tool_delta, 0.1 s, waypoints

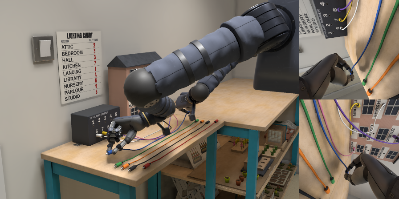R 176 370 1450, 38 58 72, -89 0 46, 0, tips 15 36 124, 16 59 125, 7 45 66, -10 42 59, -22 41 53. L -126 376 985, -49 58 -66, 80 0 -60, 1, tips 15 -34 125, 16 -57 126, 7 -44 66, -10 -42 59, -22 -41 53. Base. Camera 1199, 0 21 98, 100 1 0

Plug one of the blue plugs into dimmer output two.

R484502486491500494499t501506498i501494498m500500500r500500500l501500501 L502495491508501505499t501494498i501507498m500500499r500500500l501500500 B500500500
